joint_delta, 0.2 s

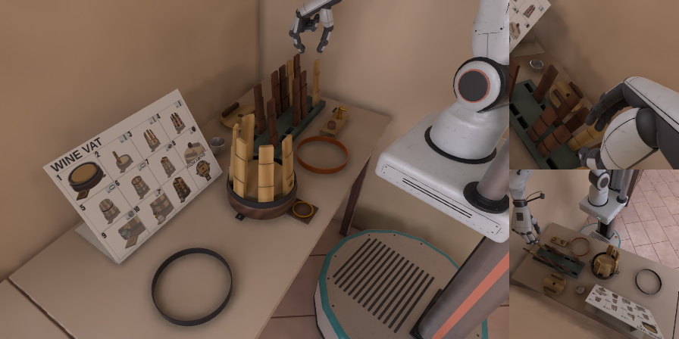R joints 19 15 107 -125 -51 114, 621 -70 1045, -4 -1 -100, 82 56 -4, 39, tips 21 36 176, 33 96 178, 9 97 178, -14 57 94, -30 56 84. Torso joints 573. Camera -69 865 1533, 53 -51 -68, -69 -72 0

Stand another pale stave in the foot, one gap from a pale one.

R509496507467555544499t500500500i500500500m500500500l500500500
